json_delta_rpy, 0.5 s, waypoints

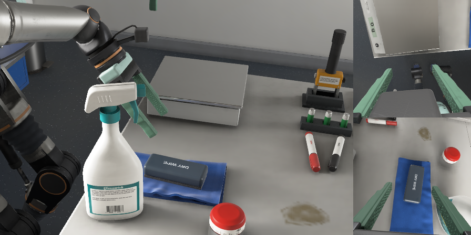R 531 -159 132, 63 -3 -78, 2 -100 6, 80. L 447 157 268, 0 0 -100, 0 -100 0, 80. Camera 725 -877 611, -18 83 -54, 97 23 3

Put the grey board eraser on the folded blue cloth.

{"right": {"position": {"x": -3.7, "y": 22.9, "z": 90.2}, "rotation": {"roll": -1.4, "pitch": 13.0, "yaw": 16.1}}, "left": {"position": {"x": 0.0, "y": -0.1, "z": 0.3}}}
